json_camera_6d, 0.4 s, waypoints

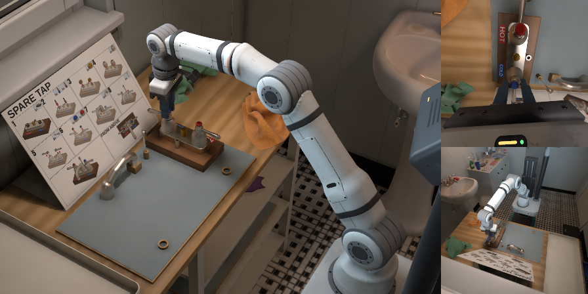R -145 -102 1718, -2 74 67, -36 62 -69, 26. Base. Camera 1215, 1 -74 -67
{"arm": {"position": [-0.145, -0.102, 1.718], "rotation": [0.931, 0.257, -0.259, -0.364, 0.623, -0.692], "gripper": 0.026}, "base": [0.000, 0.000, 0.000]}

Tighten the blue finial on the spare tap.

{"arm": {"position": [-0.144, -0.101, 1.719], "rotation": [0.870, -0.322, 0.373, 0.492, 0.591, -0.639], "gripper": 0.026}, "base": [0.000, 0.000, 0.000]}
